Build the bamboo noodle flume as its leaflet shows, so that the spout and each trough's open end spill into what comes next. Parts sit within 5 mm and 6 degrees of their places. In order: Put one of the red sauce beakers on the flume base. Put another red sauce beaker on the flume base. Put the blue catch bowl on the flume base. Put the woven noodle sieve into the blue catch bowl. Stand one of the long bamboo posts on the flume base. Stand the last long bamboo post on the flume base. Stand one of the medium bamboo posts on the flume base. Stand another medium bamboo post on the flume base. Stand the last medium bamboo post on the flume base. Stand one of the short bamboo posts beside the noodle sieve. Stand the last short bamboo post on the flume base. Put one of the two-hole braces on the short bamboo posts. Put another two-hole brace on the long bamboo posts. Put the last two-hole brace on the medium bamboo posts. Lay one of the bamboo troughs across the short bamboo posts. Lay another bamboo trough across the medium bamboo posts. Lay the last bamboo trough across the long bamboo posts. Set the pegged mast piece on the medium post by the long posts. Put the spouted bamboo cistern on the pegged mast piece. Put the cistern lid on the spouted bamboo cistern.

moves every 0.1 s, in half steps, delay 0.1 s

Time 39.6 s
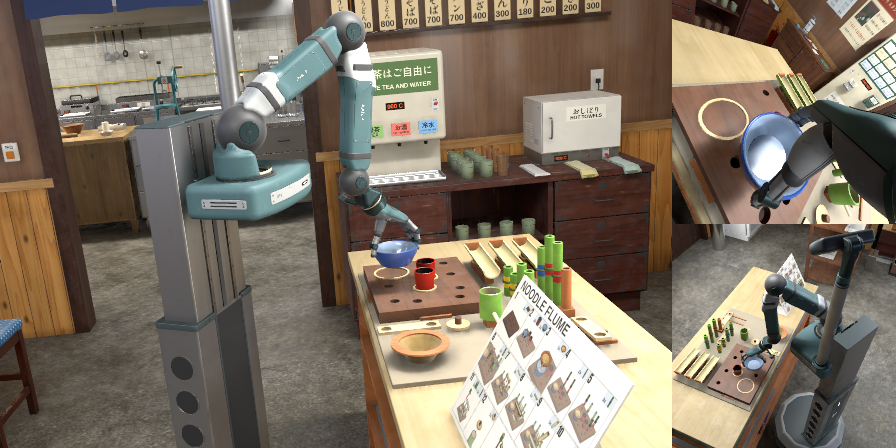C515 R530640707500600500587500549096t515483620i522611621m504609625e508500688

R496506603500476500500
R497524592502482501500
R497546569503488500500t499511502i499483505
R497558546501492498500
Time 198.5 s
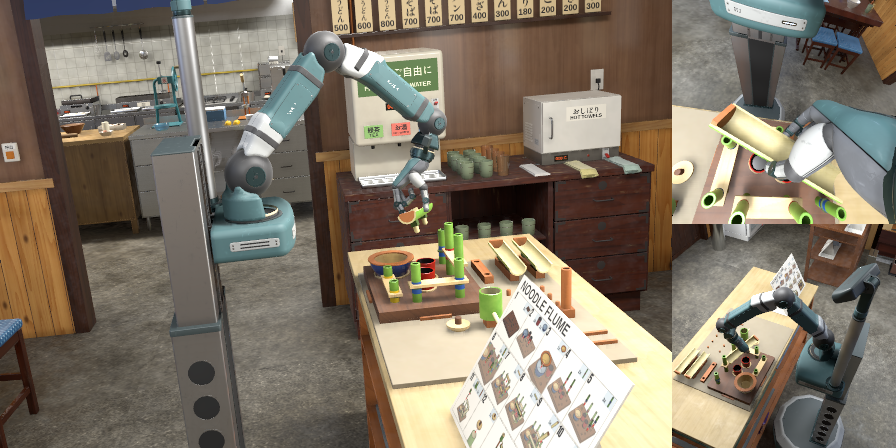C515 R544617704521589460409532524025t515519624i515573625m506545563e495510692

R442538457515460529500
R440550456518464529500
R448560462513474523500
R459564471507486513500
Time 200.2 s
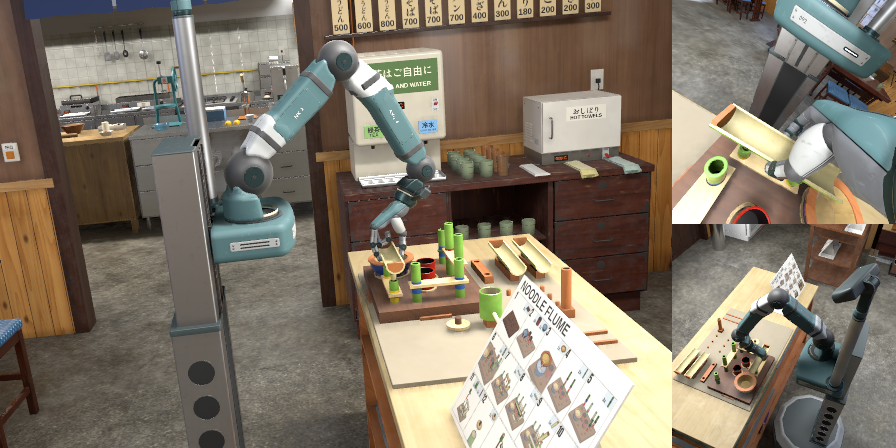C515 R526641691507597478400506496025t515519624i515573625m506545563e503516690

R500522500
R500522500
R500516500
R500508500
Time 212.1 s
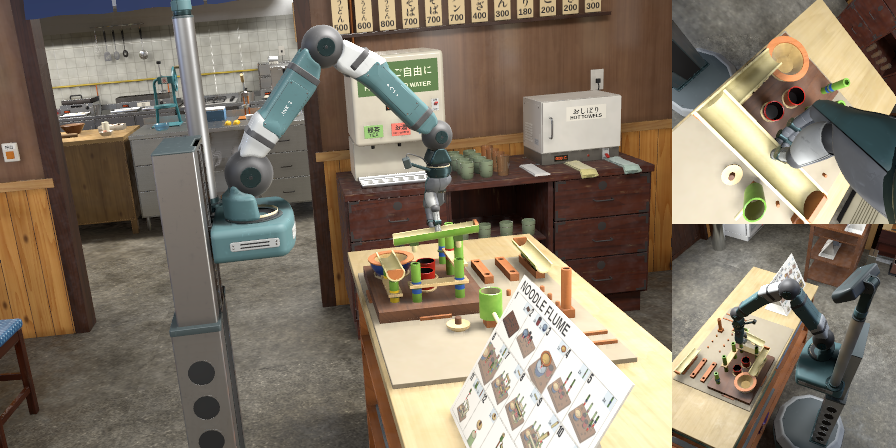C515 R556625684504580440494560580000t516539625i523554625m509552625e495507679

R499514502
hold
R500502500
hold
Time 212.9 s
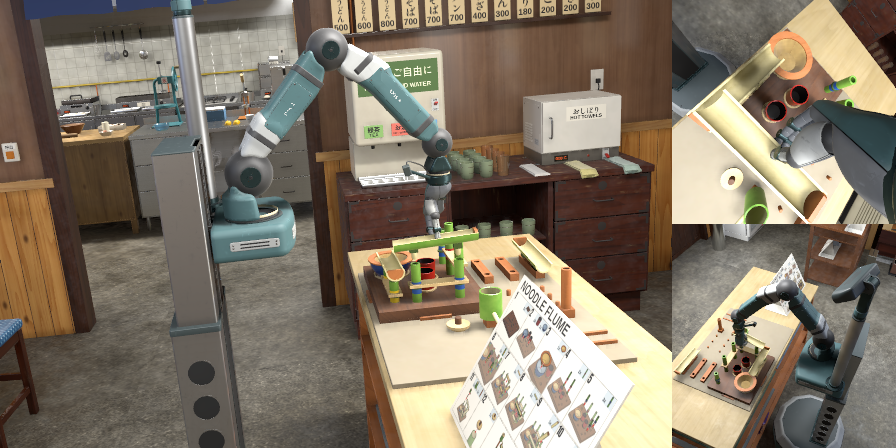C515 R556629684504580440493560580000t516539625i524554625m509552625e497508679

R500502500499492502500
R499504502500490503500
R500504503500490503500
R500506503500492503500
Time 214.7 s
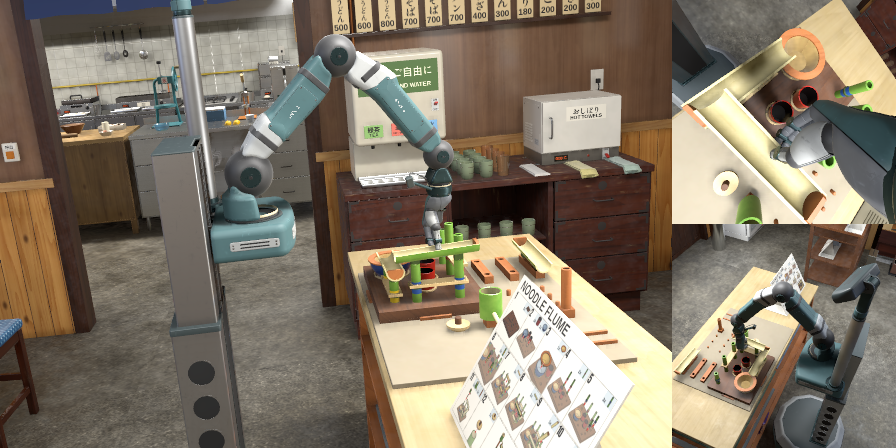C515 R556636684508580440485560578000t517539625i524555625m509552625e501512681

Rt499495500i500505500m500505500
Rt499486499i500512500m501514499
Rt499489500m499515500
R500494500m499510500
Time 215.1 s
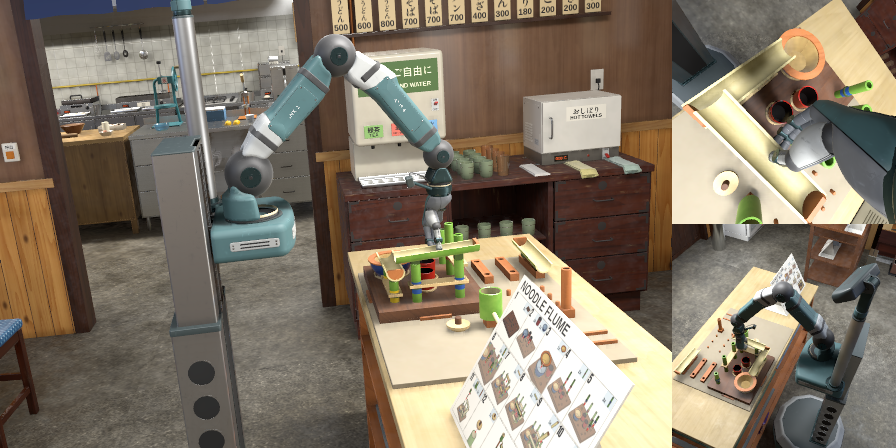C515 R556636684508580440485560578011t516533625i524560625m509558625e501512681

R500474500t499498500m497504500
R503456502500502500500m498500500
R511442509501512496500
R526440518502520491500t500496500i500504500m500503500
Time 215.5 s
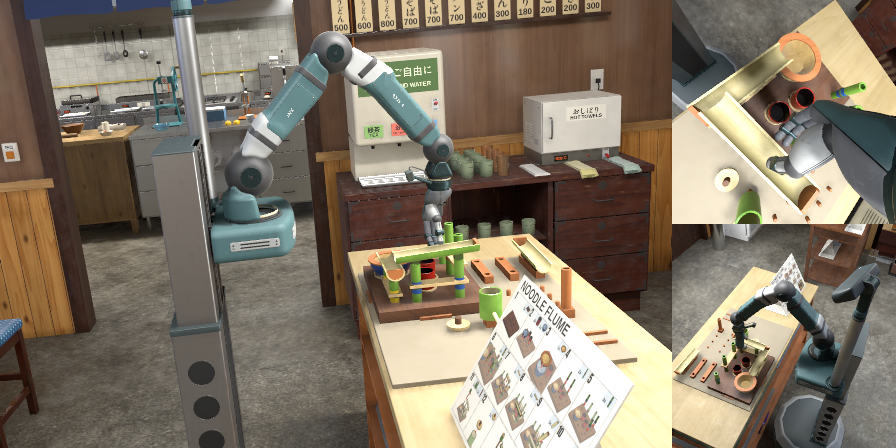C515 R557631684508580440485560578027t515526625i524568625m507568625e499510680

R547456534504528488500
R564476548505536486500t500492500i500508500m500508500
R575496553508544483500t500491500i500509500m500509500
R577506555510548480500t500493500i500507500
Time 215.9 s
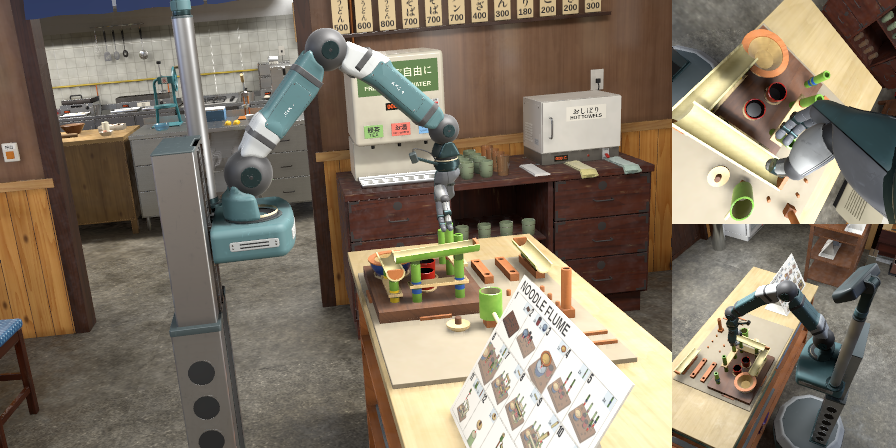C515 R566621691502581441507559581035t515522624i524572625m507572625e497509682

R572514551512548481500t500490500i500509500m500510500
R569518548515550481500t500494500i500506500m500506500
R564520545518550481500t500493500i500506500m500506500
R561522542519550482500
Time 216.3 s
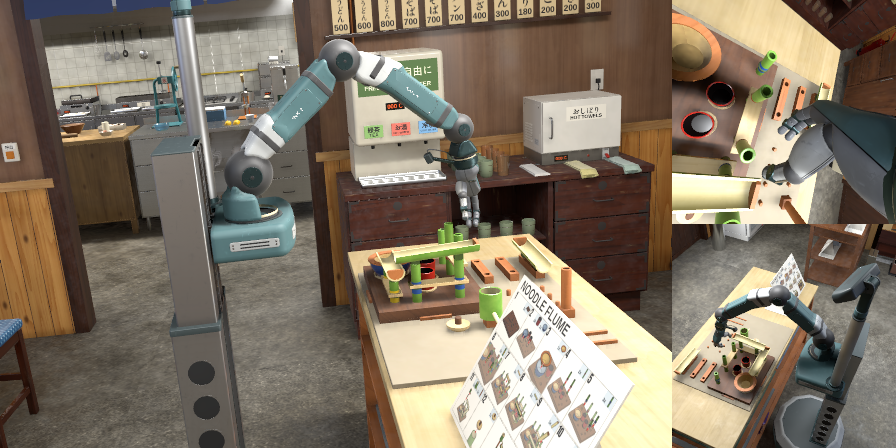C515 R581624703492586450543548576057t515511625i524583625m507583625e504516685

R559522541521548483500
R559524541522548484500
R559526541525548484500
R558528540527546485500
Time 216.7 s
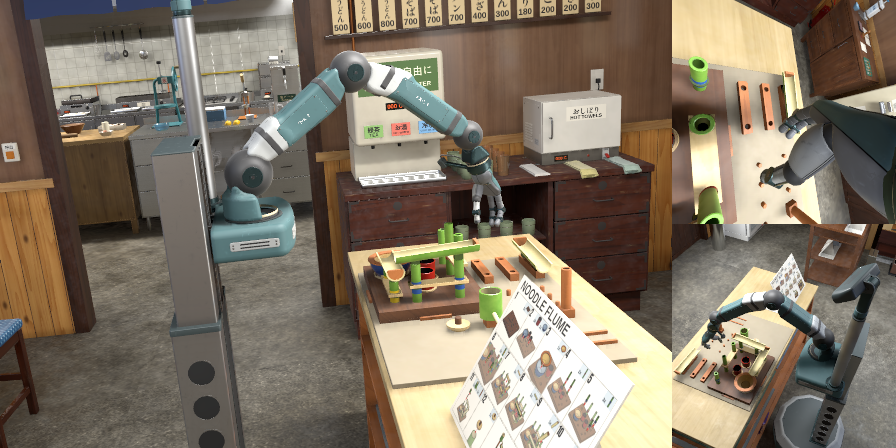C515 R594629713487594467573531560063t515508625i524585625m507585625e510524688

R559530541527544485500
R562532544529544485500
R564536548531544486500
R569540548533542487500
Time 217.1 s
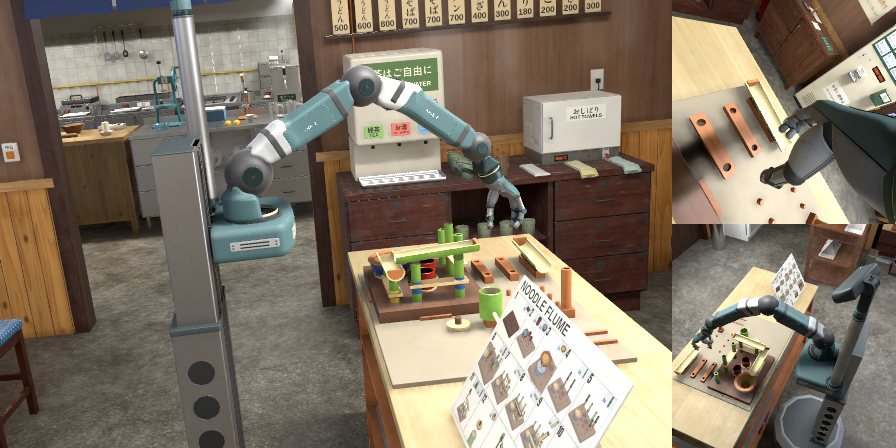C515 R607635723489599491592514536063t515508625i524586625m507585625e516533691

R572548551531538489500
R570554550529530489500
R560556544518518494500
R544552532508508496500
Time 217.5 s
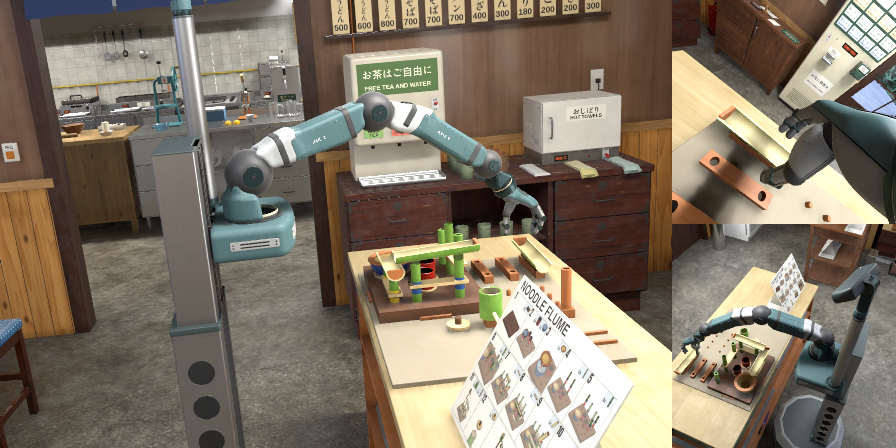C515 R622645735496599516599502511063t515508625i524586625m507585625e523551695

R524538518
R508522506
hold
R501502498501500498500
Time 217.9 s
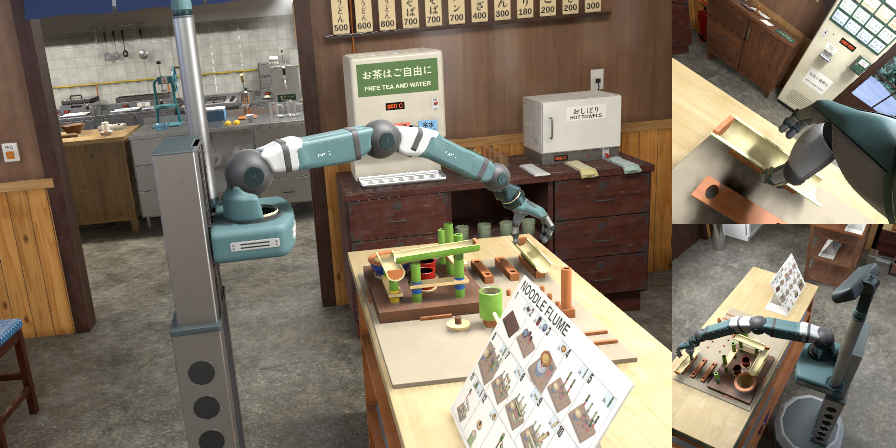C515 R629653740498598520600501508063t515508625i524586625m507585625e525566697

hold
hold
R500516500
R500530500
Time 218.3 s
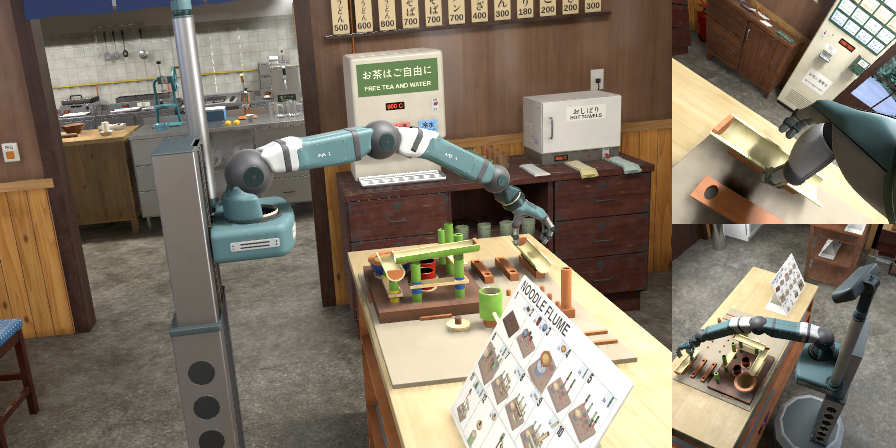C515 R629653740498598520600500507063t515508625i524586625m507585625e525566697

R500538500
R500532500t500506500i500494500m500495500
R500520500
R501508498m500495500
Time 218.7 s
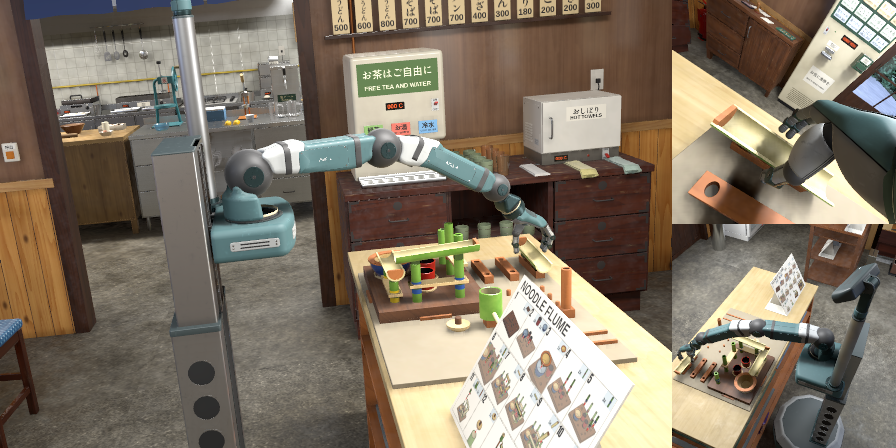C515 R629660740498598520600500507062t515508625i524585625m507585625e525572697

Rt500504500i500495500m500495500
Rt500504500i500495500m500495500
R500500500t500504500i500495500m500495500
Rt500504500i500495500m500495500
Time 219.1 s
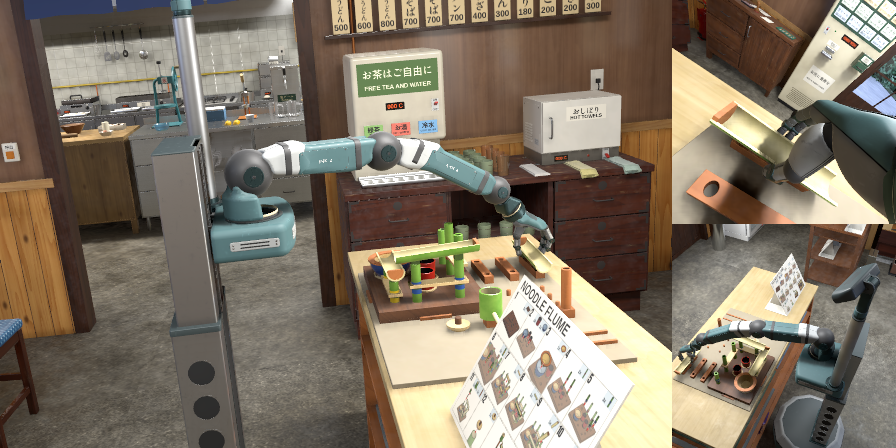C515 R629661739498598520600500507048t515515625i524577625m507578625e526573697

Rt500504500i500495500m500495500
Rt500499500i500501500m500495500
Rt500504500i499499500m500499500
Rt501510498i499497499m500498499
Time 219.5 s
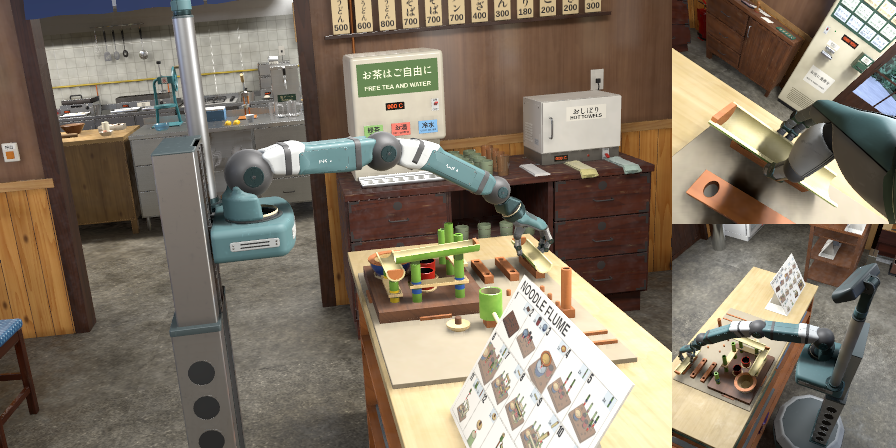C515 R629661740498598520600500507043t515516625i524574625m507573625e526573697

R498498499t501515497i499493499m499496498
R500486500
R500470500t501513498i499492499m499493498
R494458498
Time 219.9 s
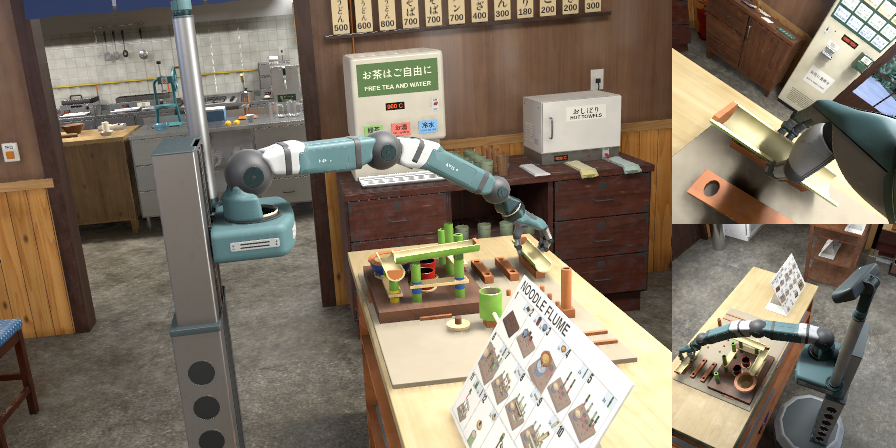C515 R629660740498598520600500507041t515519624i524574625m506574625e525572697

R488448493
R469436484498500499500
R447428474
R431426469497498500500
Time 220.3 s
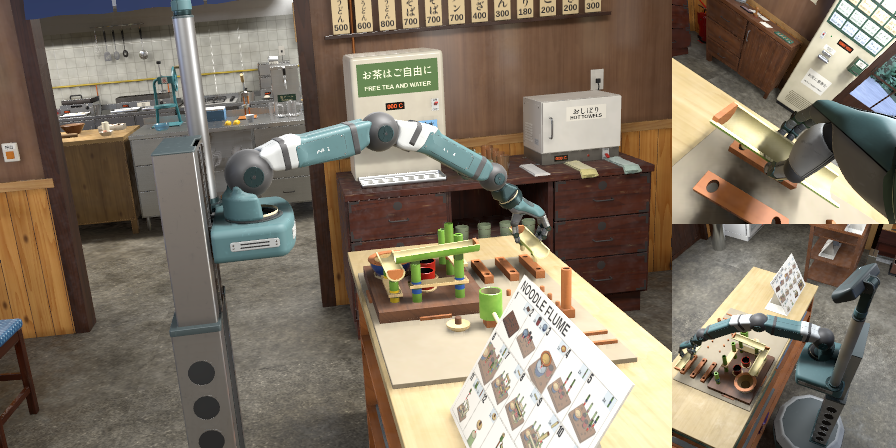C515 R626649738499598520600499507041t515518624i523574625m506573625e524557696

R423432465
R421438464
R420440463497500500500
R418442462496498502500
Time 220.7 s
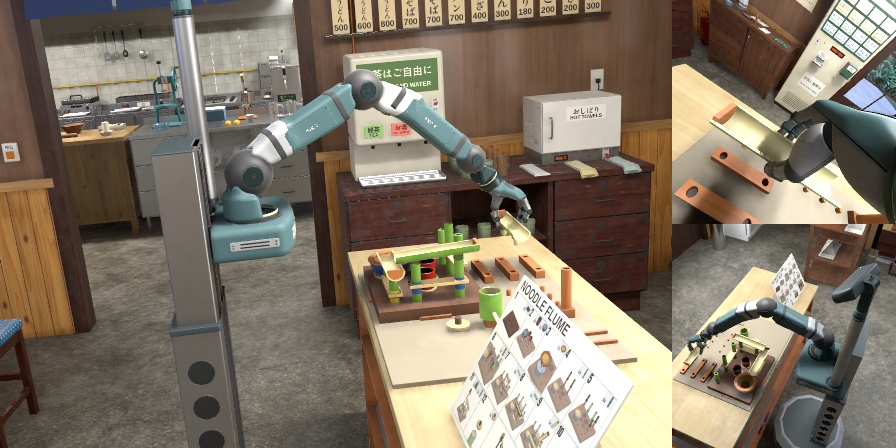C515 R610634730500598519600499508041t515518624i523574625m506573625e514531692

R417442460
R417444460
R417448460497500500500
R415452459
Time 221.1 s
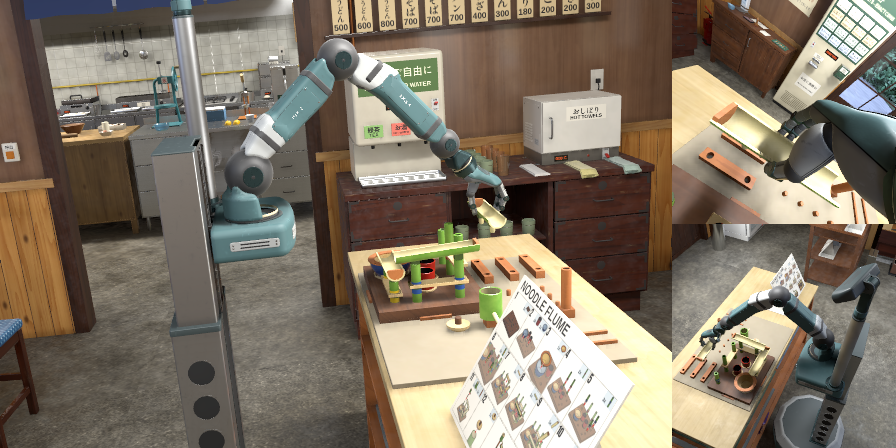C515 R592622722500598517600498509041t515518624i523574625m506573625e501513686

R414458461
R423476465498502503500t500513498i500493499m500494499
R441492472
R465506483
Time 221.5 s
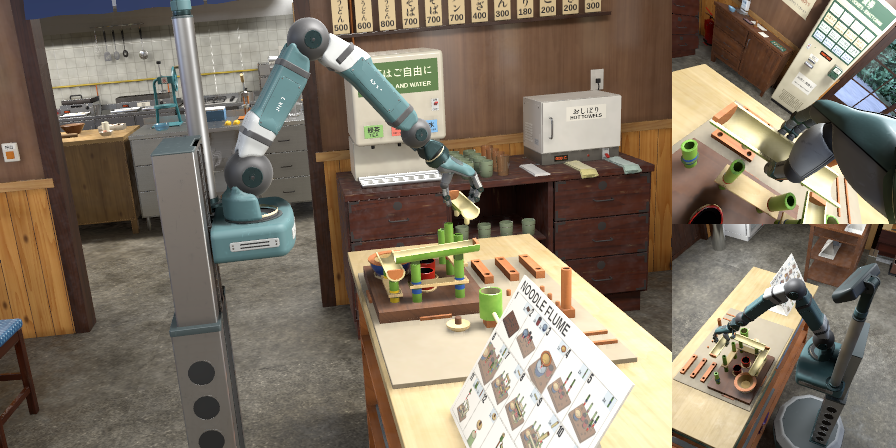C515 R574613713501599516600498508040t515518624i524574625m506573625e486501681

R486514492
R497510498
hold
hold
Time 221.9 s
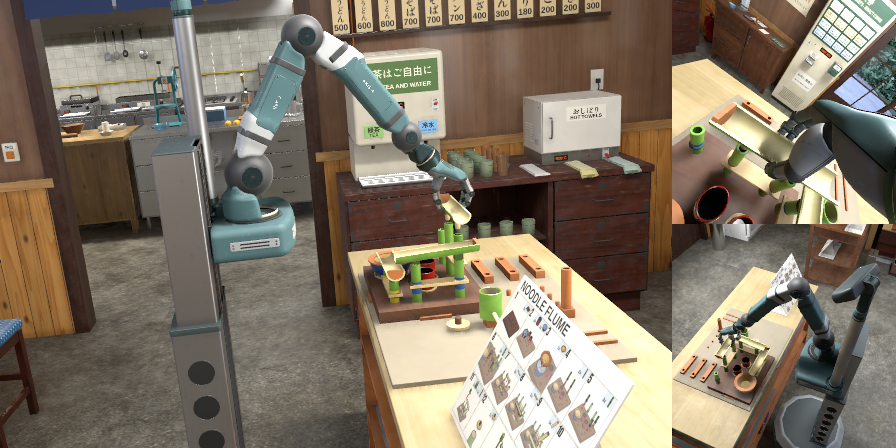C515 R570615711500599516600499508040t514518624i524574625m506573625e483500680

R501504498503502500500
R503508500503504500500
R502514501
R500516500
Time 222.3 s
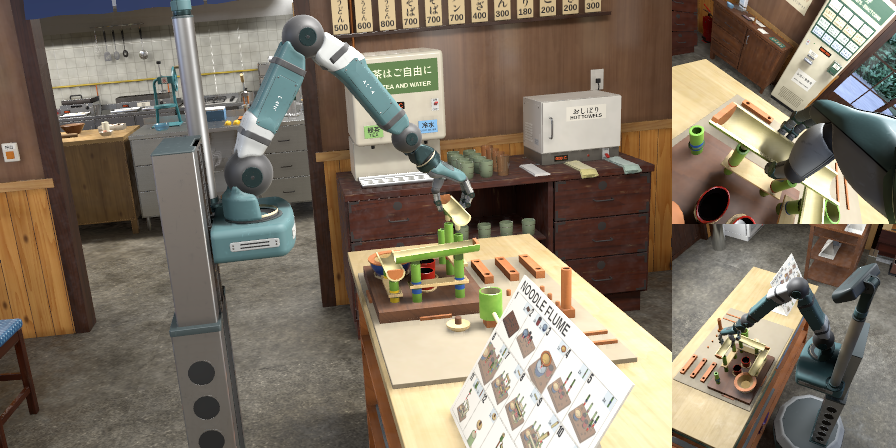C515 R570616711500599517600499506040t514518624i524574625m506573625e485500680

R500520500
R500522500
R500522500
R500518500
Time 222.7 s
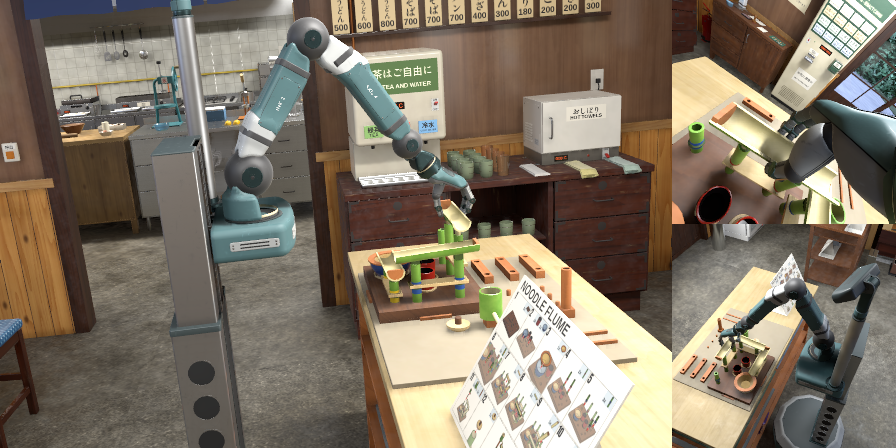C515 R570620711500599517600499506040t514518624i524574625m506573625e487502681

R500510500
hold
hold
Rt501507499i499496499m500497499
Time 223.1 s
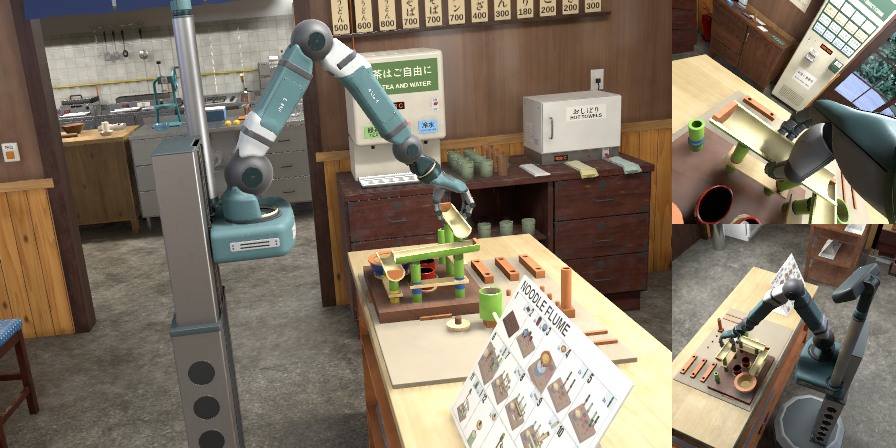C515 R570623711500599517600499506041t514518624i524574625m506574625e489503681

R500500500t501500500i500499500m500499500
Rt500498500i500502500m500502500
Rt500496500i500504500m500504500
Rt500491500i500512500m500512500
R501498498t500490500i500512500m500511500
Rt501494500i500508500
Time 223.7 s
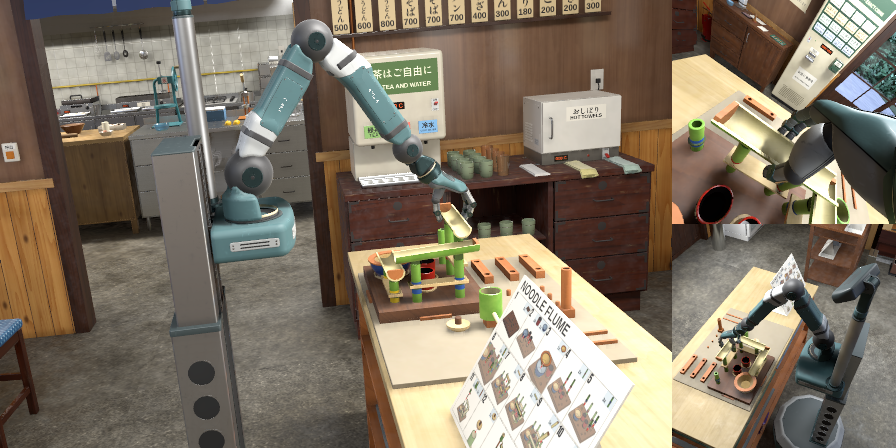C515 R570623711500599517600499506055t514511624i524581626m506581625e489503681

R500494500i500502500
R500478500
R501462498
R507456491500502500500
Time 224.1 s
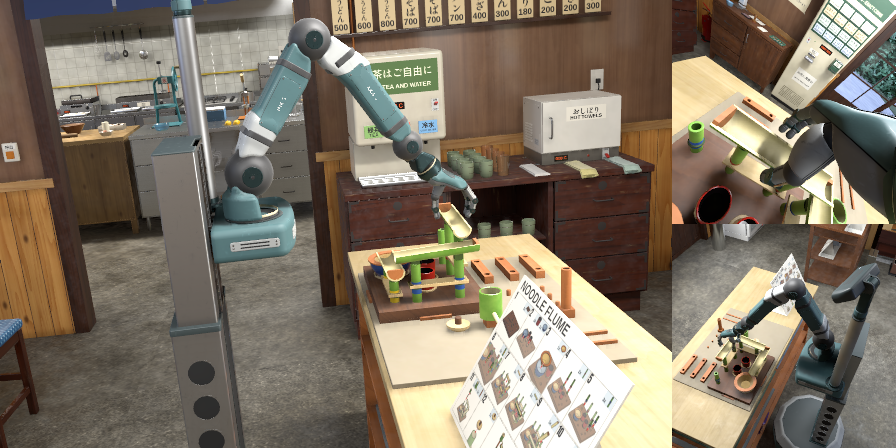C515 R570618711500599517600499506064t515507624i524586626m506586625e486501680

R519464479498504499500t500503500m500499500
R539480462497506500500t500507500i500498500m500497500
R555494446496508499500t500506500i500495500m500495500
R564506434494508501500t500505500m500495500
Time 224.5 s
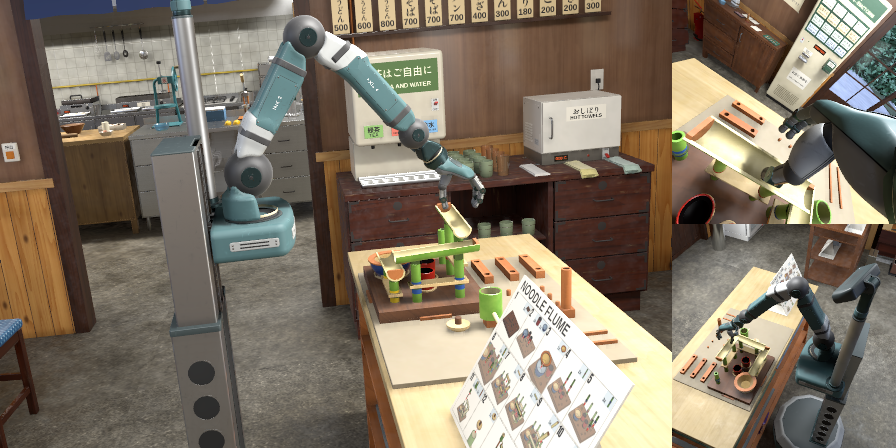C515 R576613705501599516600499502059t515511624i524585626m506585625e485500678

R569514427494508501500t500510500i500488500m500488500
R572520427493508499500t500502500i500499500m500499500
R572522427493506499500t500499500i500499500m500499500
R571524426493504499500t500503500i500494500m500495500
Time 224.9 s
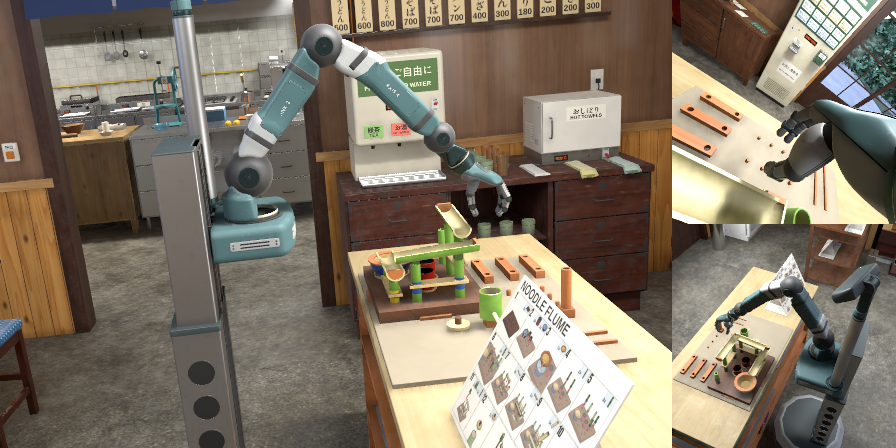C515 R591617690501599511600499497045t515518624i524577626m506577625e494506675

R571528426492504501500t500504500i500494500m500495500
R571530426493502499500t500504500i500494500m500495500
R569530427493502499500t500504500i500497500m500496500
R567532428493502499500t500504500i500497500
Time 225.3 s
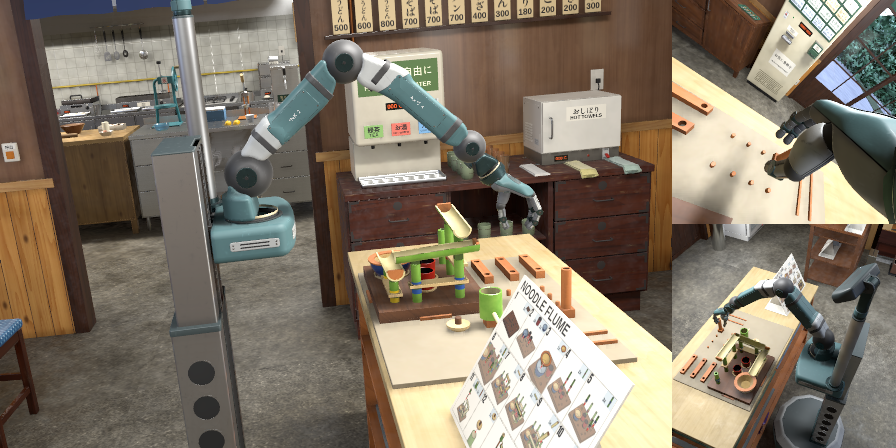C515 R607623675501600505600500494038t515520624i524572626m506573625e506515670

R568536429493502499500t500502500m500498500
R567542430494504501500
R560544435496504499500t500501500
R548546448497504498500
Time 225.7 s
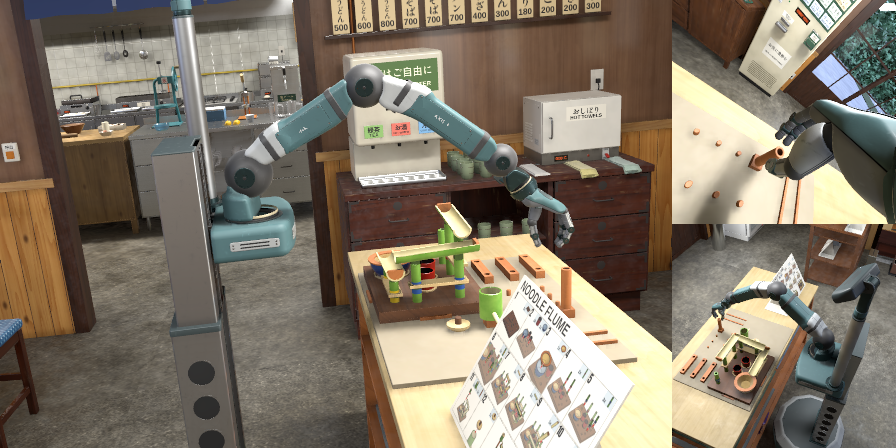C515 R621631660499600501600501492032t515523624i524570626m506570625e517529664

R534544463
R518532481
R506518492
R501506498
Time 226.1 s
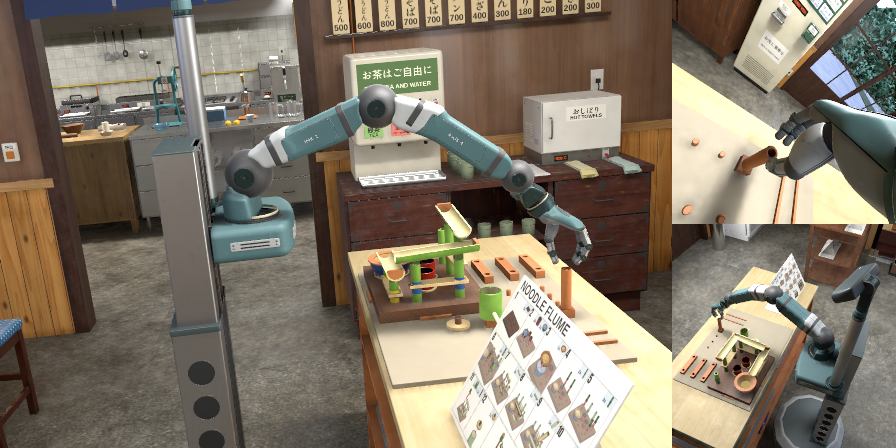C515 R628639654500600500600500490032t516523624i524570626m506570625e523541661

hold
hold
R500518500
R500536500
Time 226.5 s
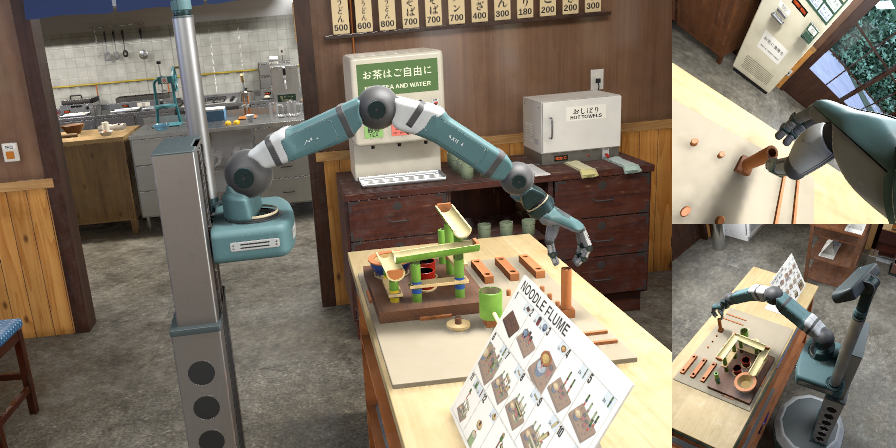C515 R628640654500600500600500490032t516523624i524570626m506570625e523542661

R500544500
R500540500t500505500i500494500m500495500
R498524499
R498510499i500494500m500495500
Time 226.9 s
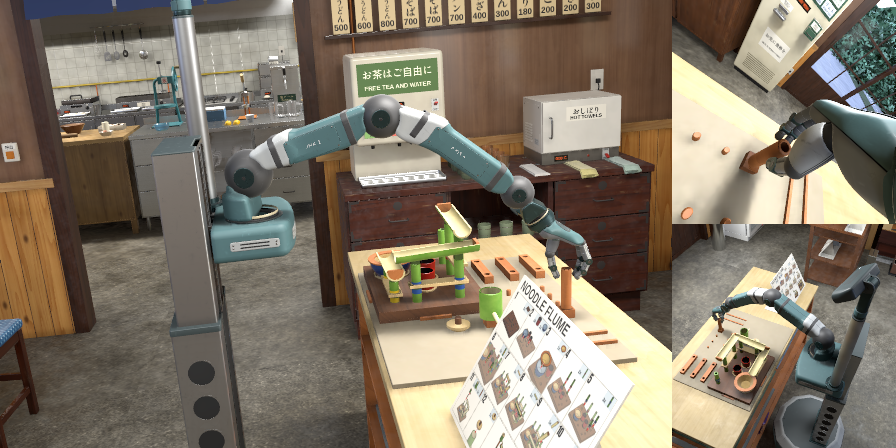C515 R628648654500600500600500490027t516525624i524567626m506568626e525547660

Rt499504500i500494500m500495500
Rt499504500i500494500m500495500
Rt500499500i500498500m500495500
Rm500494500
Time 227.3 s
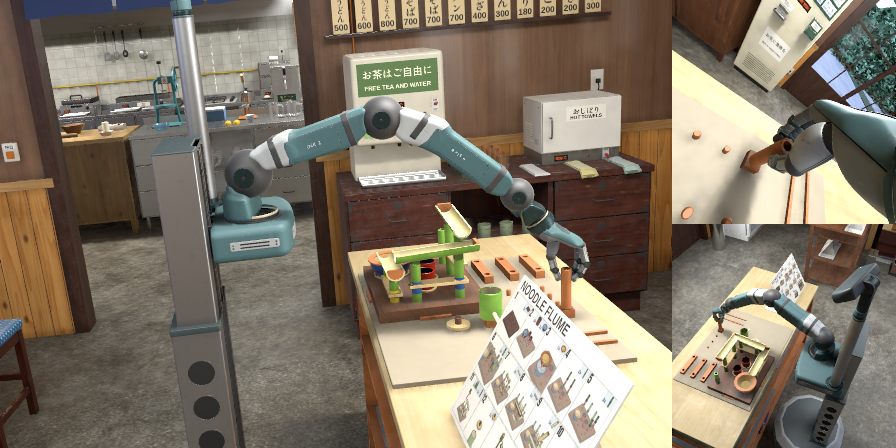C515 R628649654500600500600500490018t515529625i524561626m506562626e525548660

Rt501505499i499496499m500498499
Rt501511497i499494498
R500498500t500508499i499495499m500501499
R500484500t500508498m500499499
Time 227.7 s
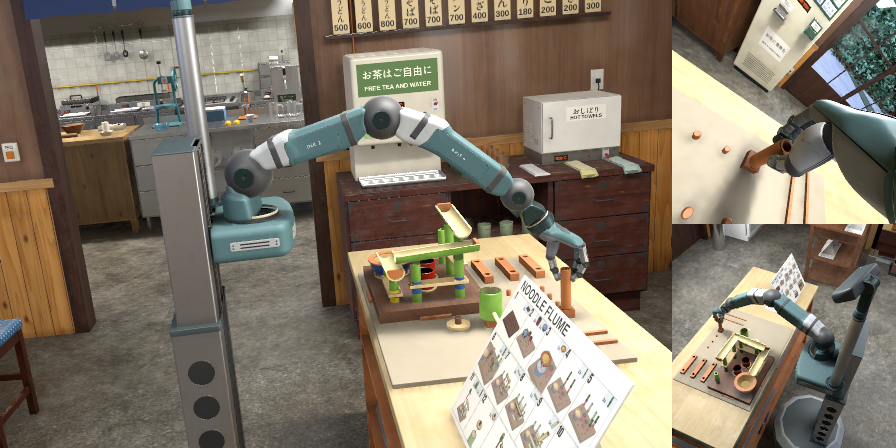C515 R628649654500600500600500490017t515529624i524560626m506561626e525548660

R500466503t500508498m500497498
R499450507i499494498
R496444518502498501500
R494444541500494500500t501508498m500497499
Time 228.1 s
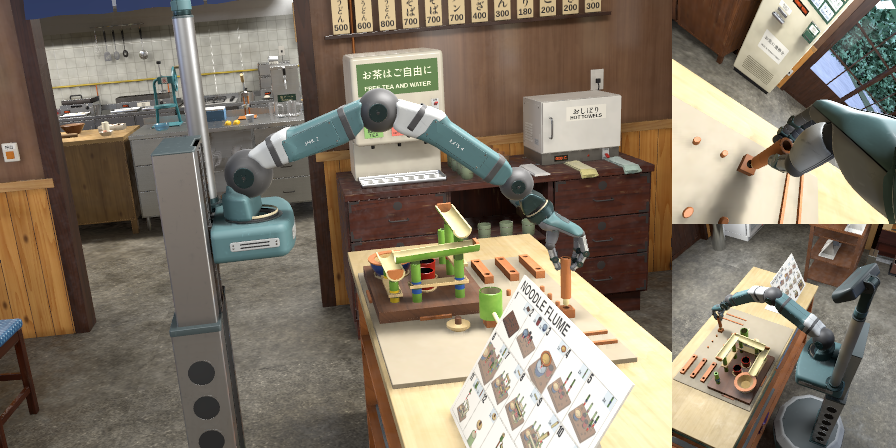C515 R628641655500600500600500491016t515529624i524560626m506561625e524544661

R488452567500490500500t501509498
R484462589499486502500
R482472598499484502500
R475478600500484500500
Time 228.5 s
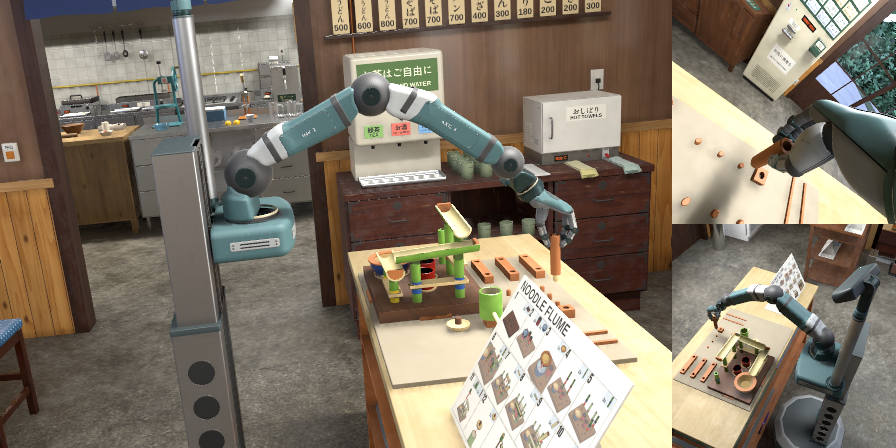C515 R625631670500600500600500499016t515529624i524560626m506561625e520535666

R467480601500484500500t501510498i499494498m500496499
R458478599500484500500
R453478596500484500500
R450478593502484501500t501511497i498493498
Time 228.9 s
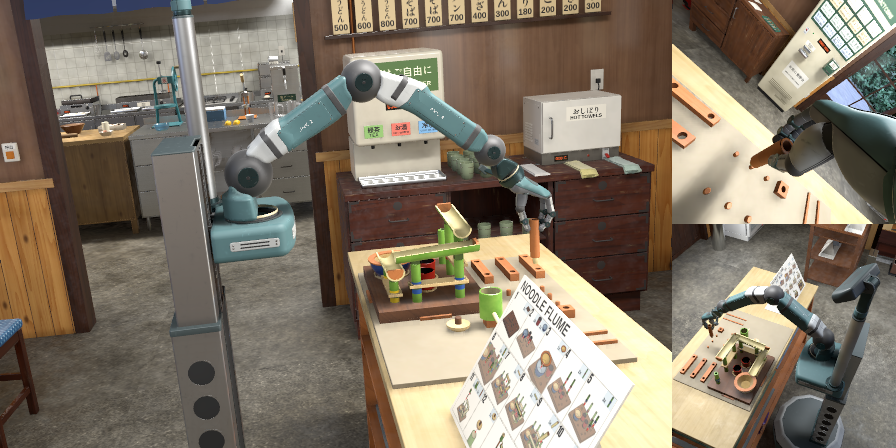C515 R617627691501600499599499511016t515529624i524560626m506561625e515527675

R448478593502484501500
R444478591500484503500
R442478591499482502500m500496498
R440478590500482500500
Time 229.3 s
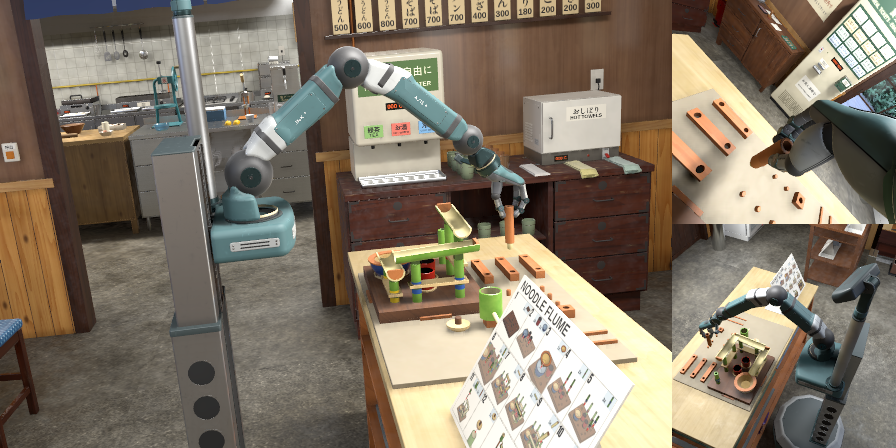C515 R604621712501600499597500525016t515530624i524560626m506561625e506518684

R437478588500484500500
R432478584502484501500
R430478580502482501500
R424478575500482500500
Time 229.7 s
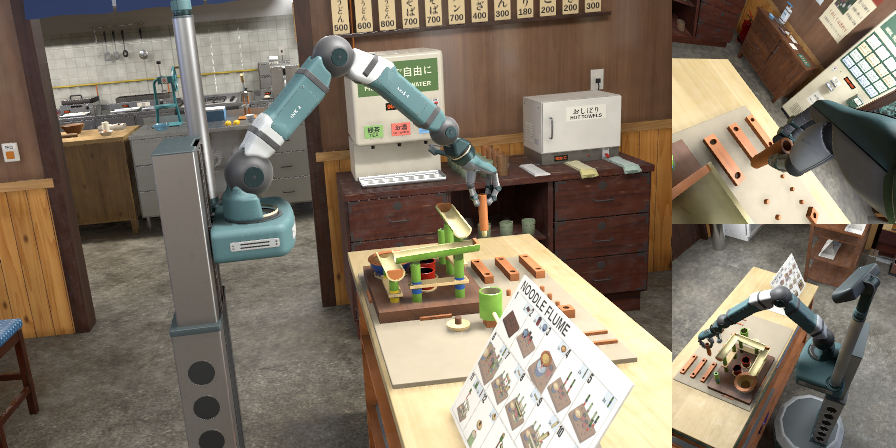C515 R591617728501600500593499536016t515530624i524560626m506561625e500513688

R419480569499482502500
R415484563500484503500
R421488555502486501500
R442500541500488500500
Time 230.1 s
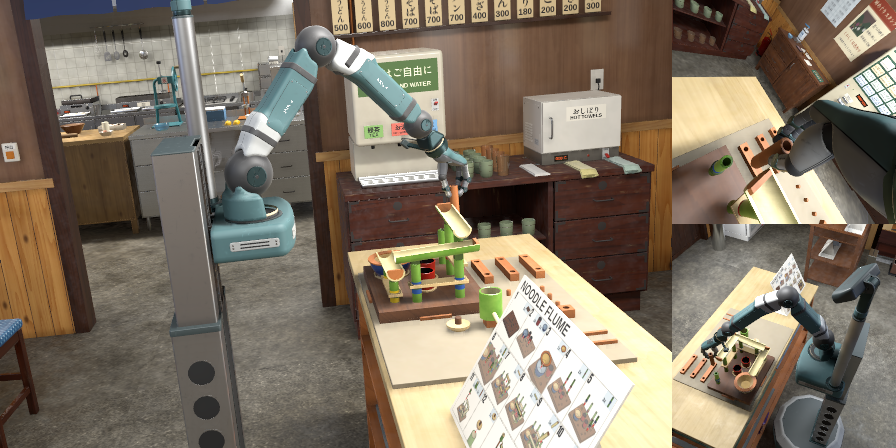C515 R574613741501600500588499548016t515530624i524560626m506561625e490507692

R465508526499492502500
R483508515
hold
hold
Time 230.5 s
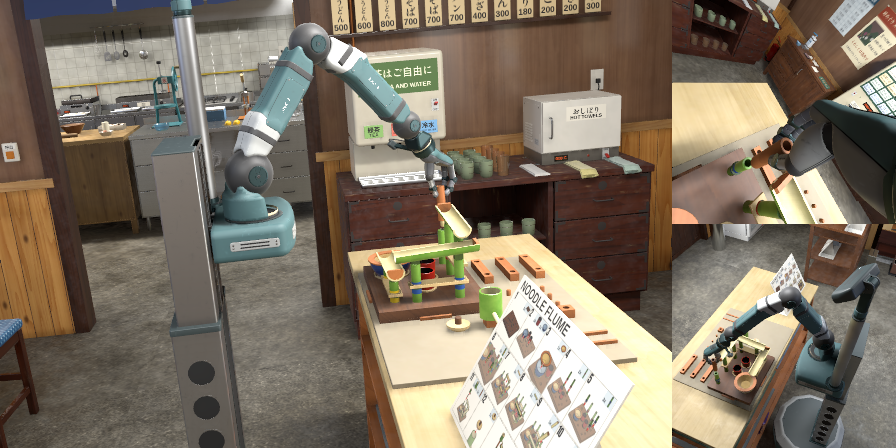C515 R567614746500600499585500552016t515530624i524560626m506561625e487505693

hold
R498504503500500500500
R495506506
R496508505500498500500
R498510503
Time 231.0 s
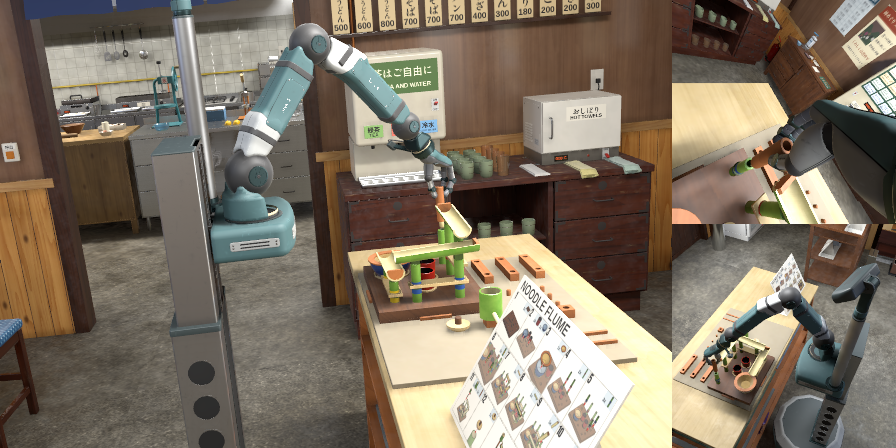C515 R567615746500600500585500552016t515530624i524560626m506561625e487505694

R499512502
R500514500
R501518498503504500500
R504520495506508502500
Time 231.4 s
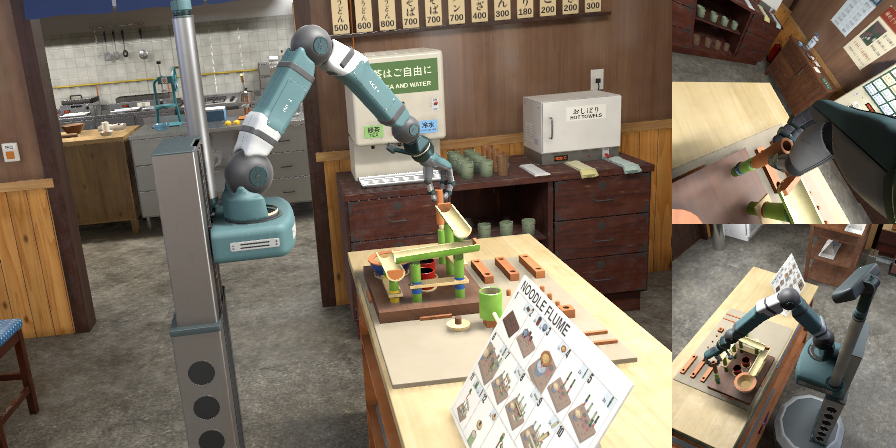C515 R566618747500600499585500553016t515530624i524560626m506561625e488506695

R504516495505508504500
R504510495503508502500
R501506496
R500504497502504501500
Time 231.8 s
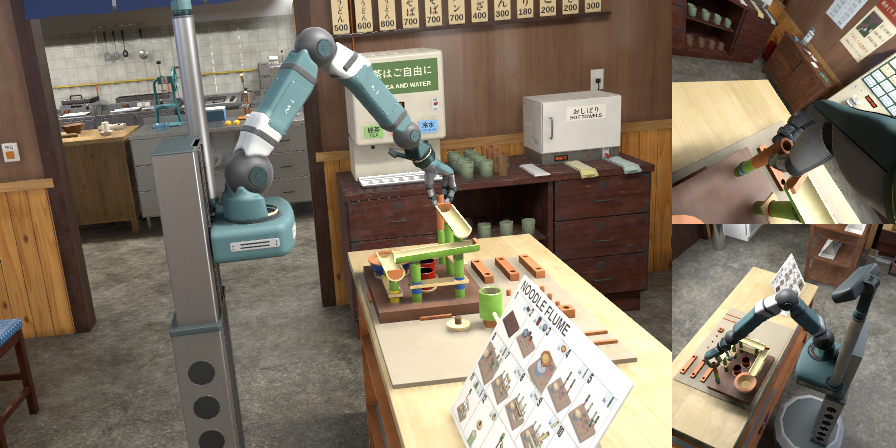C515 R567621746499600503588500548016t515530624i524560626m506561625e490507695

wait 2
Rt501508498i499494498m500497499
R500498500t500503500i500498500m500499500
Rt500499500i500501500m500501500
Rt500497500i500503500m500503500
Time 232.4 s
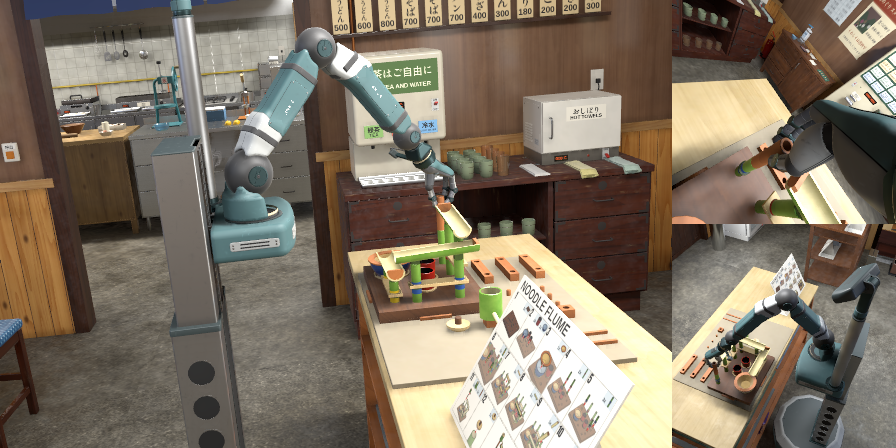C515 R567621746498600504589500546017t514529625i524560626m506561625e490508695

Rt500495500i500505500m500505500
Rt501492499i500511499m500510499
Rt501496500i500509499m500507500
R500494500i499505499
